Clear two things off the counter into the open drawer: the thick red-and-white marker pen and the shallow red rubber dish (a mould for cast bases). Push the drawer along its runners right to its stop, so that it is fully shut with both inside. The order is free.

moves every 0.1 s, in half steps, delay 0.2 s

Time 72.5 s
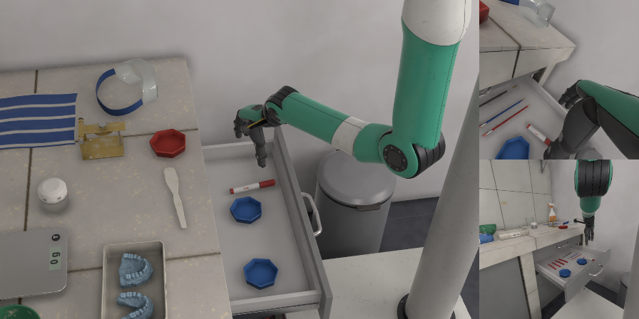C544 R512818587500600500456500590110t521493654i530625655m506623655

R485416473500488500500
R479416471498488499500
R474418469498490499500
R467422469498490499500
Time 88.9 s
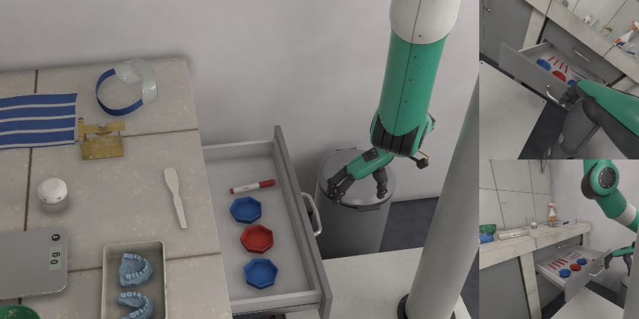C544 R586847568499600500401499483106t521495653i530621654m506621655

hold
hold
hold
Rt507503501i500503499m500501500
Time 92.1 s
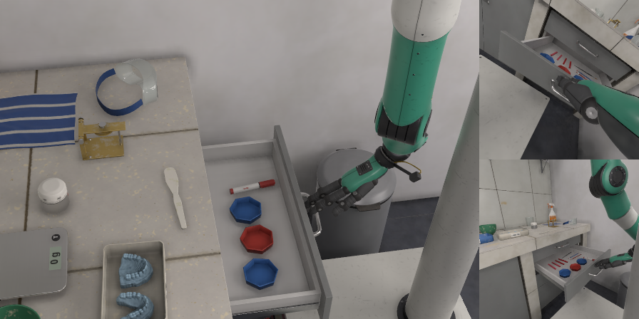C544 R583857566499600500401499483034t573628592i538677620m507687628

R487500496
R486500498m499503496
R487500496m499503497
R487500496m499504496
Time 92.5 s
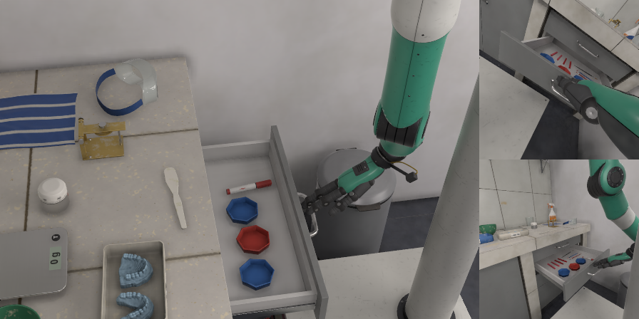C544 R581857566499600500401499483034t573628592i538677620m507687629

R488500497m499504495
R492500498m499503496
Rm499505493
hold
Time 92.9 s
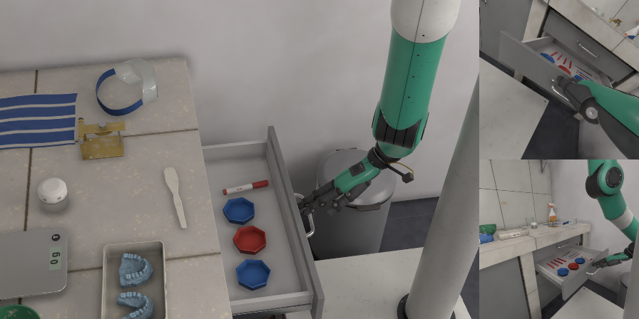C544 R578857565500600500401500483034t573628592i538677620m506687630

Rm499507491
R498498499m500507490
R494498500m500508490
R488498498m500508489
R480500496m499508488
R476500495m499508488
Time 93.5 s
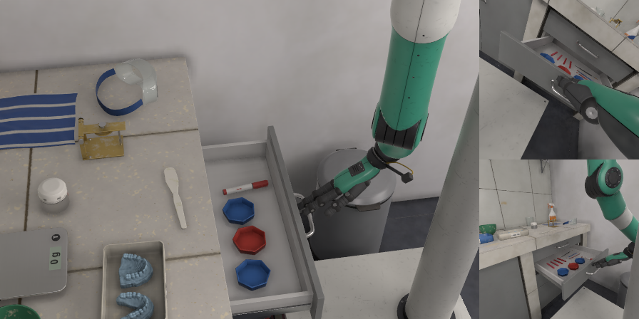C544 R578857565500600500401500483033t573628592i538677620m507686631

R470498495m499508487
R464498494m499508487
R457500491m498508486
R456500493m499506489
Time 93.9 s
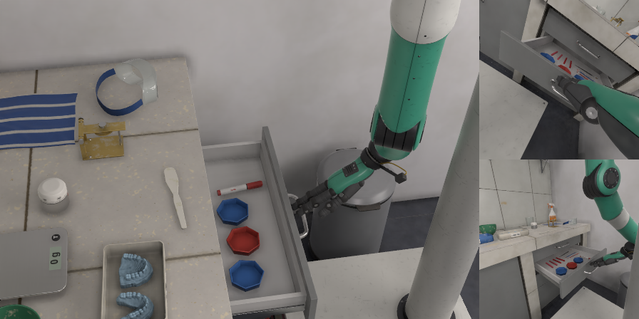C544 R573857565500600500402500483034t573628592i538677620m507688629

R456498493m499507489
R454496493501500502500m499506491
R455496491m499507492
R454498493m499507493
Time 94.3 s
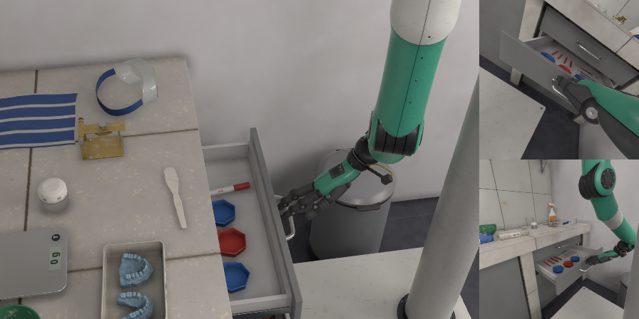C544 R564857563501600500402501483035t573628592i538677620m507689622

R455498491
R455498491m499506495
R455498491
R456496493
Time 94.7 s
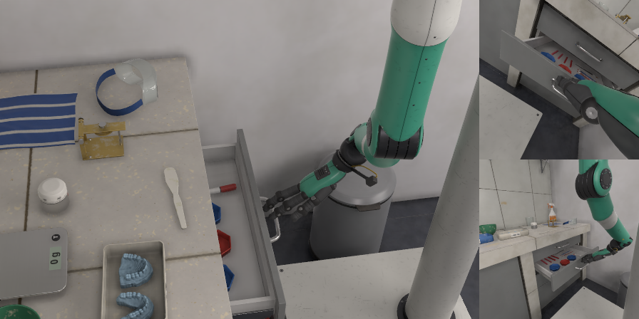C544 R555857561501600500402501483036t573628592i538677620m506691621

R457496491m500504495
R457498491m501504495
R457498491m501504496
R457498491
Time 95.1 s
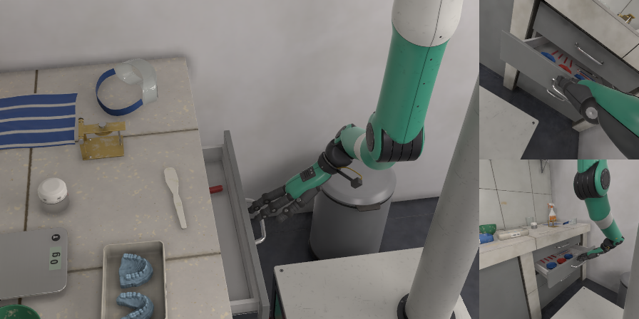C544 R545857560501600501401501483036t573628592i538677620m505691622

R457498491m501503497
R457500491m501503497
R457500491m501503498
R455500491m502502498
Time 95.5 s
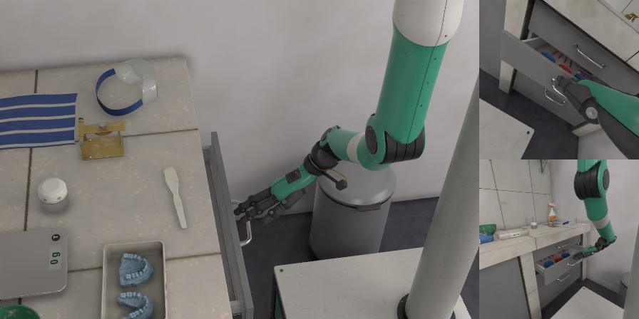C544 R536857558501600501401501483036t573628592i538677620m505691623

R454496493m502503496
R454496493m503503496
R454496493m503504495
R455498491m503503496
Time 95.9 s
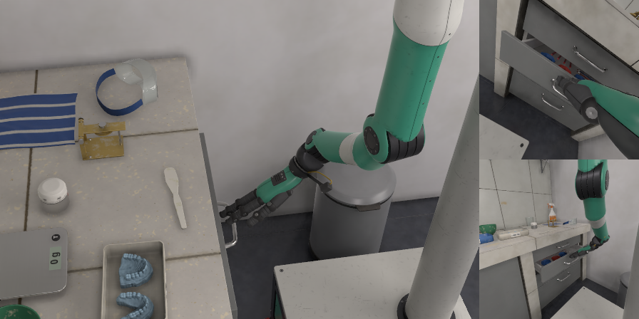C544 R526857556501600500401501483035t573628592i538677620m505690626

R461498492m502504494
R466498494m502505493
R470500495
R474500496m502504495
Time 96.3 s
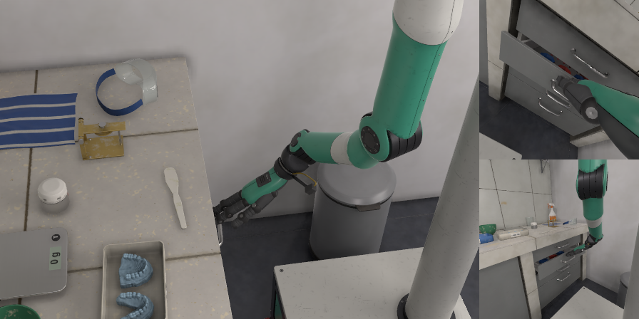C544 R517856554500600501401501483035t573628592i538677620m506690626

R480500498m502503496
R484500497
R488498498
R490500499
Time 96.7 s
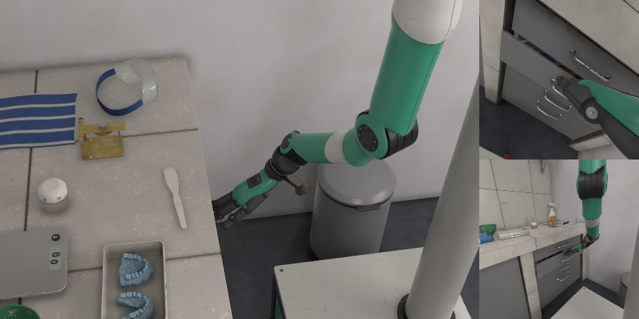C544 R511857553500600500401500483035t573628592i538677620m506690625

Rm502503496
hold
Rm502502497
hold
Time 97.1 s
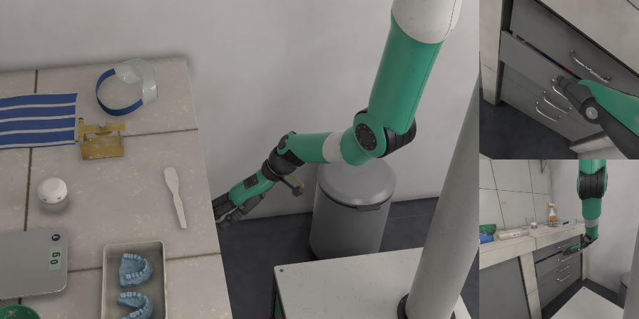C544 R509857553500600500401500483035t573628592i538677620m506690625

Rm501502498
R494498500m501501499
R490498499
R487500500
R488500498
R488500498
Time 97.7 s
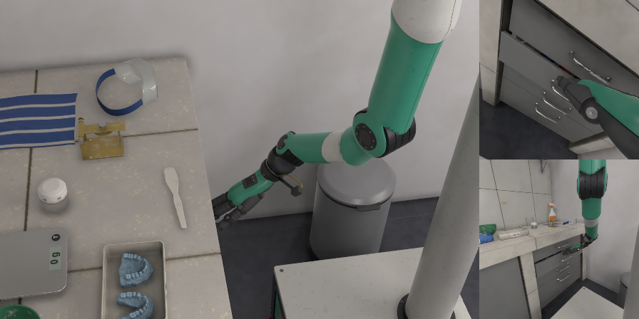C544 R508857553499600500401499483035t573628592i538677620m507689626

R489500501m501502498
R489500501
R488500498
R488500498m500503497
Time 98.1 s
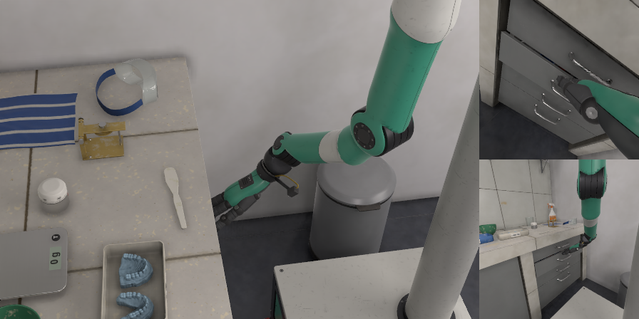C544 R505857552499600500401499483035t573628592i538677620m507689626

R490500499m500504496
R492500500
R492500500
R492500500m499498502
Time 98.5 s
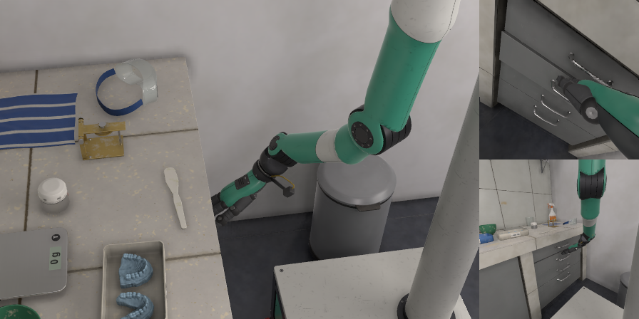C544 R503857552500600500401500483036t573628592i538677620m507690625

R492498500
R494498500m499498502
R494500498m500499501
R494500498
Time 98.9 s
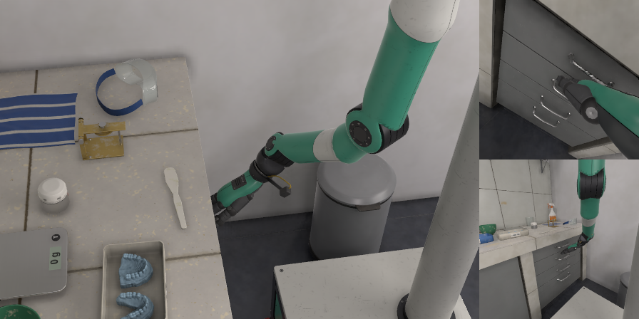C544 R501857552500600501402500483035t573628592i538677620m506690625

R494498498
R492498498
R492500498m500502498
R490502499m500504496
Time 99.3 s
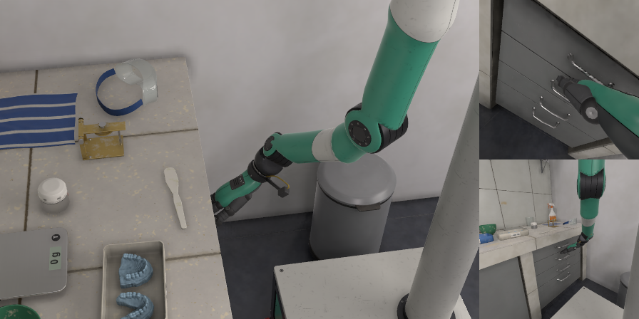C544 R500856551499600501401499483034t573628592i538677620m506688628

R490502499m500505494
R502500501501500498500m500505494
Rm500505494
Rm500507492
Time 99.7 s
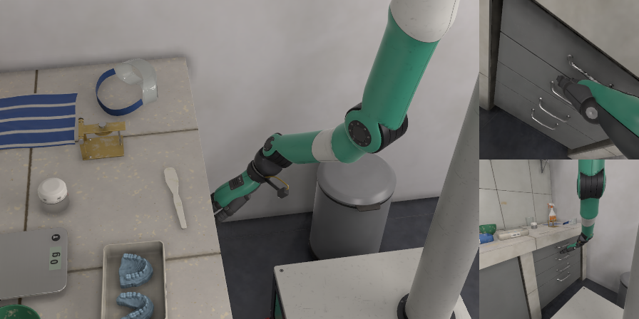C544 R499856551498600500401498483032t573628592i538677620m506684632

Rm500506493
Rm500507492
hold
R501500502501498498500m501506492
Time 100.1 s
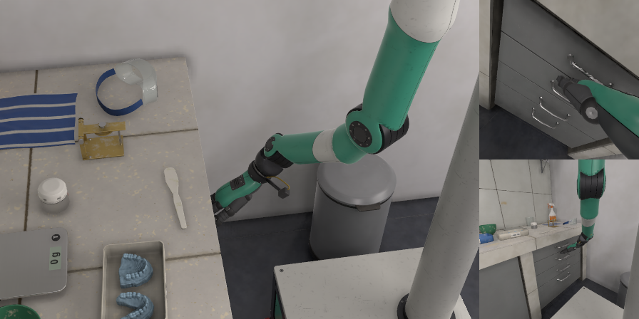C544 R500856551499600501401499483034t573628592i538677620m506688628

R515498505m501506492
R533494508499498498500m501505493
R549492510m500500501
R554486514m500496505
R559482513
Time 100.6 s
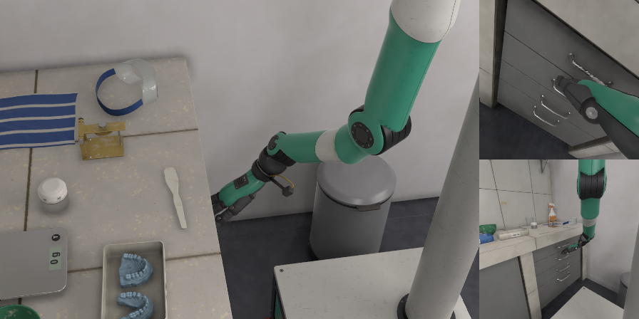C544 R504856552500600500402500482037t573628592i538677620m507694620

R561478514
R558474515501500496500m499499501
R554466514
R550458513
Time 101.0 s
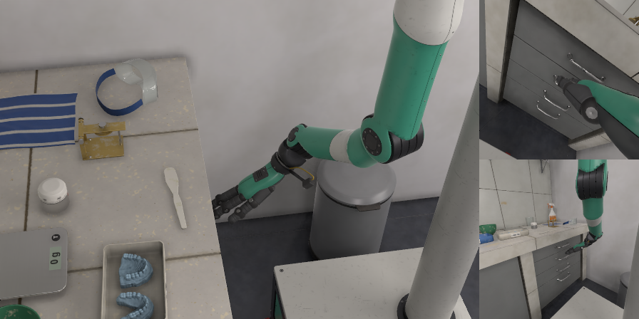C544 R517852555499600500402499482035t573628592i538677620m507690625

R547454512
R541456510
R533462508
R523470507
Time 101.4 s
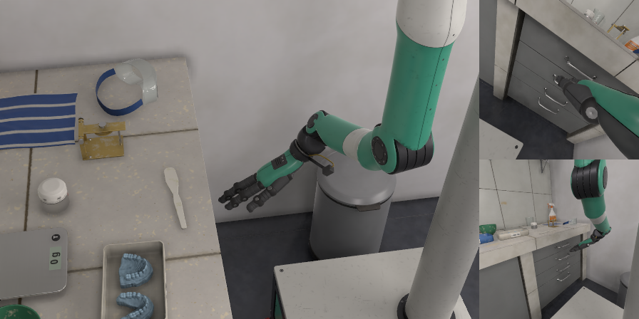C544 R528843558500600500402500482035t573628592i538677620m506689626

R515480505
hold
hold
hold
